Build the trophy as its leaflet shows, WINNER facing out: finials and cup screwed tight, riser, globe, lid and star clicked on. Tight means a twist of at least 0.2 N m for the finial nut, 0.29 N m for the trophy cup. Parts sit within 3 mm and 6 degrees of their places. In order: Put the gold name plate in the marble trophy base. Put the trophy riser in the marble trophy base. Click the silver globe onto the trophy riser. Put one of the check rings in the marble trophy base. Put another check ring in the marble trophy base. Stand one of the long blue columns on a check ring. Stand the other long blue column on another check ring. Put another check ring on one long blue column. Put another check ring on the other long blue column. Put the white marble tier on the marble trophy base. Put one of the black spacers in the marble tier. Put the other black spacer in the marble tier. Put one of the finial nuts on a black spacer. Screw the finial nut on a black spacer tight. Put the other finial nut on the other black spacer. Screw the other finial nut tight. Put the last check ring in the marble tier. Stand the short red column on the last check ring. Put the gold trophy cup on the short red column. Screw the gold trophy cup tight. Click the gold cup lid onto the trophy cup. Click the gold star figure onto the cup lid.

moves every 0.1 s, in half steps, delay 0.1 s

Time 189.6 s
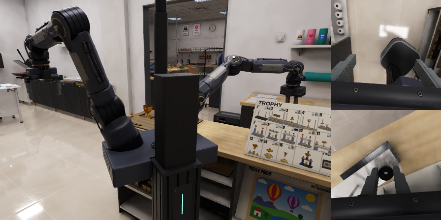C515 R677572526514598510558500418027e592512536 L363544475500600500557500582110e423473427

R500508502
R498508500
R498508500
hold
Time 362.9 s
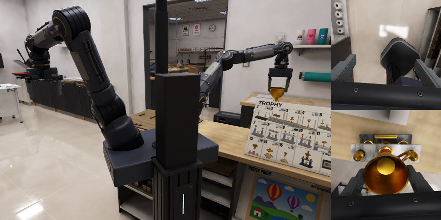C515 R658548534500600500410500544076e582505544 L364544475500600500557500582110e424472427

R498500502500622500500
R498500502500606498500e503516510
R500500502500582500500
R500498502500550500500
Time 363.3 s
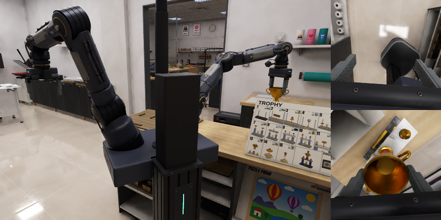C515 R658549534500600500472500596076e583509546 L364544475500600500557500582110e424472427

R500498502500522500500
hold
hold
R498498500500498498522
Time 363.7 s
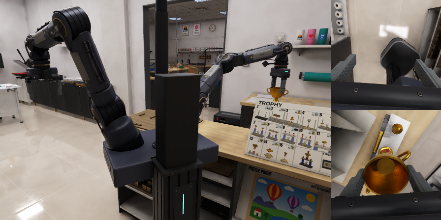C515 R658549534499600500495500600076e584510546 L364544475500600500557500582110e424473427

hold
hold
hold
R500498498500500500500
